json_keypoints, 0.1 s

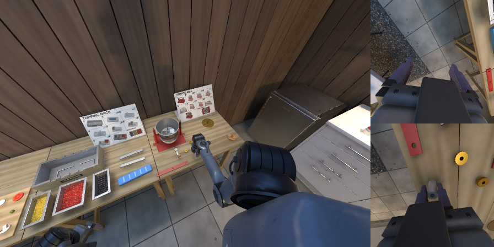R 231 -566 843, 0 0 -100, 64 -77 0, 28. L 569 59 1015, 0 0 -100, 0 -100 0, 94. Base. Head -74 48. Camera 182 -76 1748, 19 -64 -74, -96 -28 0
{"right": {"points": [231.3, -565.9, 963.0, 215.7, -548.0, 843.0, 246.3, -584.4, 843.0]}, "left": {"points": [568.8, 58.9, 1135.3, 568.8, 1.9, 1015.3, 568.8, 115.9, 1015.2]}, "base": [0.0, 0.0, 0.000], "head": [-1.289, 0.837]}

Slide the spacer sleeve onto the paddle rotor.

{"right": {"points": [231.1, -565.7, 963.2, 216.3, -548.8, 843.2, 245.3, -583.3, 843.2]}, "base": [0.0, -0.1, 0.000], "head": [-1.287, 0.838]}
